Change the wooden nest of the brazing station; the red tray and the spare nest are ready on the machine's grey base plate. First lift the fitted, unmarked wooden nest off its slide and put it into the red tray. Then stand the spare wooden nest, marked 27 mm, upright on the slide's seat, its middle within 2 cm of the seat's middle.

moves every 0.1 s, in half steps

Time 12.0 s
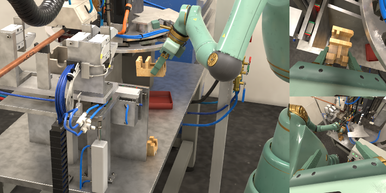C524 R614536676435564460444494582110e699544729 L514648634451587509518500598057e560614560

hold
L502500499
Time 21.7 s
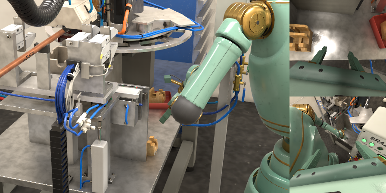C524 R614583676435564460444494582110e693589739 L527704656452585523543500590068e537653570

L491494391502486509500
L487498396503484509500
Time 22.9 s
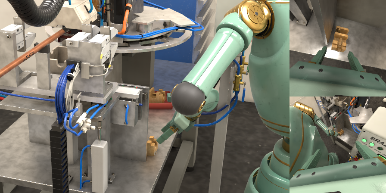C524 R614583676435565460444494582110e693589739 L521705621437576515524500597068e536635549

L476538512
L464546510
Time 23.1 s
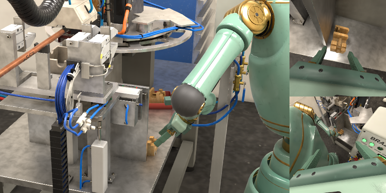C524 R614583676435565460444494582110e693589739 L519710623437576515524501597068e536637551

L464544510
L471536508
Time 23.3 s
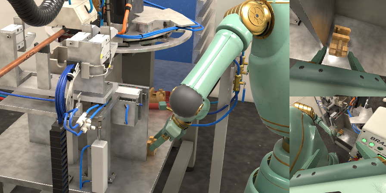C524 R614583676435565460444494582110e693589739 L514715624437576515524501597068e535638553

L480524504
L487516502
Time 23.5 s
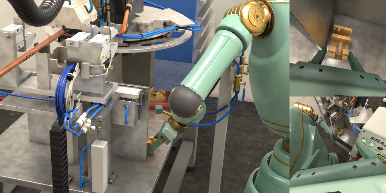C524 R614583676435565460444494582110e693589739 L512718624437576515524501597068e535639554

L491510502
hold
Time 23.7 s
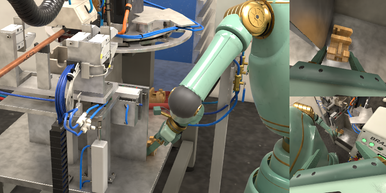C524 R614583676435565460444494582110e693589739 L511719625437576515524500597068e534640555

hold
L502498499501500498460
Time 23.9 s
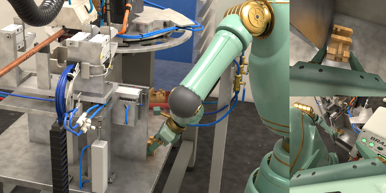C524 R614583676435565460444494582110e693589739 L511719625437576515524500597068e534640555

L500498500500500500460
L500498500500500500460
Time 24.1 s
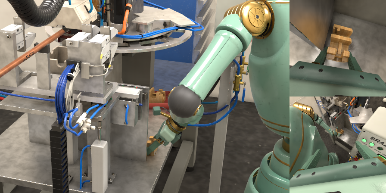C524 R614583676435565460444494582110e693589739 L511719625438577515524500597057e534640555

L500498500500500500490
L500498500500500500490
L500498500500500500490
hold
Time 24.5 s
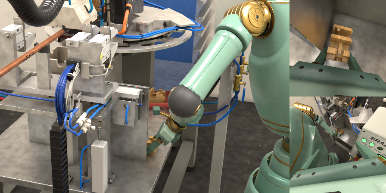C524 R614583676435565460444494582110e693589739 L511719625438577515524500597057e534639555

hold
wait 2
L501486498
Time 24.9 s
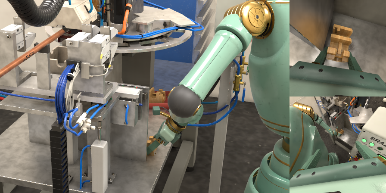C524 R614583676435565460444494582110e693589739 L511719625438577515524500597057e534639555

L502472499
L514460502499506498500
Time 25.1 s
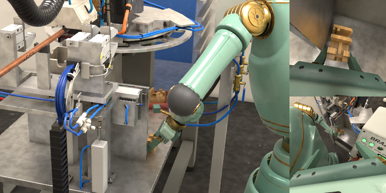C524 R614583676435565460444494582110e693589739 L511716625438577515524500597057e533638554

L524450505498510493500
L532448505497512489500
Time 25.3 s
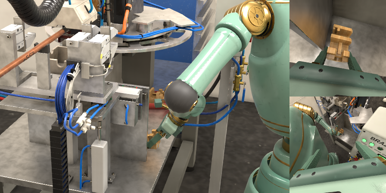C524 R614583676435565460444494582110e693589739 L513712625440578517527500596057e531634553

L532452505496514486500
L517462505497512491500
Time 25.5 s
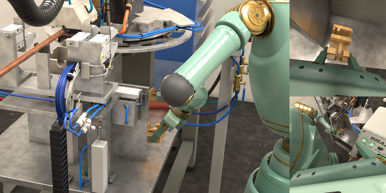C524 R614583676435565460444494582110e693589739 L517705626446582519533500594057e527629553

L503474503498508493500
L498486499
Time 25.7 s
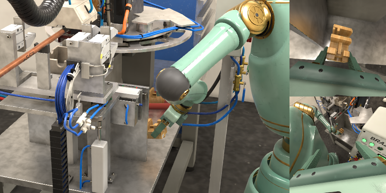C524 R614583676435565460444494582110e693589739 L518703626448583520536500593057e524625553

hold
hold
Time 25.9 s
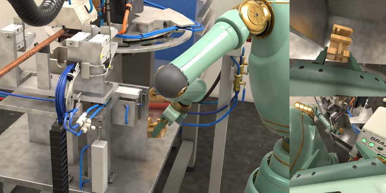C524 R614583676435565460444494582110e693589739 L518702626449584520536500593057e524624553

hold
R502496499 L500496500
R502490499e503490497 L500488500e499492502
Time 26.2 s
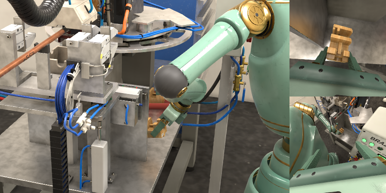C524 R614583676435565460444494582110e693589739 L517702626449584520536500593057e524624553

R502480499e506480493 L500478500e500482500
R503470497502500501500e509470490 L500470500e502474499
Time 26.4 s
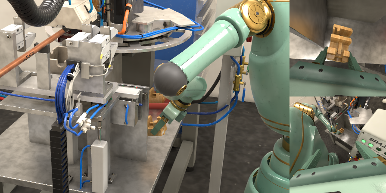C524 R614581676435565460444494582110e694586739 L517699626449584520536500593057e524622553

R501464496e510464488 L500462500e503468497
R501456498e510458488 L502454501e503462497
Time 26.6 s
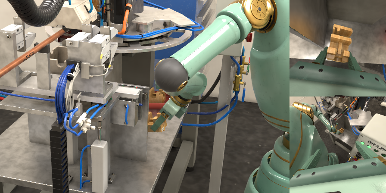C524 R614577676435565460444493582110e694582737 L517695626449584520536500593057e524618553

R502448501e510452488 L502448499e499456496
R502450501e508454488 L501450498501500502500e499456496
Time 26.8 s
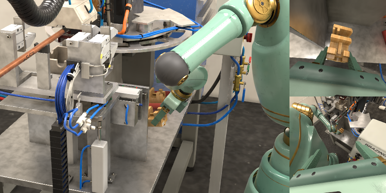C524 R614572676435565460444493582110e695577736 L518691626449584520536500593057e524613553

R500454500e507458490 L500452500e501460496
R501458498e507460490 L500456500500500500500e503464497
